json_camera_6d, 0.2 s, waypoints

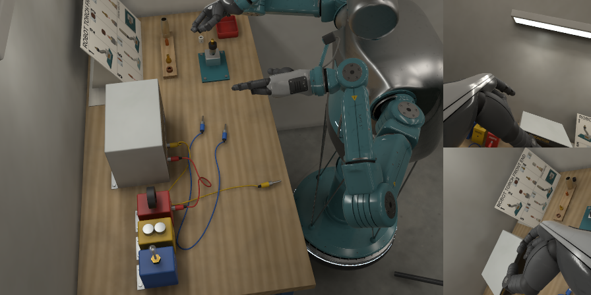R -68 -314 1314, -59 77 -25, -52 -12 85, 13, tips 17 27 106, 17 67 108, 6 43 74. L 77 -159 1123, -65 -18 74, 73 -40 55, 72, tips 15 12 123, 15 -105 124, 6 -43 74. Base. Camera 1244, -3 -59 -80
{"right": {"position": [-0.068, -0.314, 1.314], "rotation": [-0.623, -0.624, -0.473, -0.519, -0.123, 0.846], "gripper": 0.013, "thumb": [0.017, 0.027, 0.106], "index": [0.017, 0.067, 0.108], "middle": [0.006, 0.043, 0.074]}, "left": {"position": [0.077, -0.159, 1.123], "rotation": [-0.204, -0.898, -0.390, 0.734, -0.404, 0.546], "gripper": 0.072, "thumb": [0.015, 0.012, 0.123], "index": [0.015, -0.105, 0.124], "middle": [0.006, -0.043, 0.074]}, "base": [0.000, 0.000, 0.000]}

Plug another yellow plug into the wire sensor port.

{"right": {"position": [-0.067, -0.313, 1.314], "rotation": [-0.620, -0.625, -0.474, -0.519, -0.127, 0.845], "gripper": 0.014, "thumb": [0.017, 0.027, 0.106], "index": [0.017, 0.067, 0.108], "middle": [0.006, 0.043, 0.074]}, "left": {"position": [0.077, -0.158, 1.122], "rotation": [-0.203, -0.898, -0.391, 0.734, -0.404, 0.546], "gripper": 0.072, "thumb": [0.015, 0.012, 0.123], "index": [0.015, -0.106, 0.124], "middle": [0.006, -0.043, 0.074]}, "base": [0.008, -0.092, -0.001]}
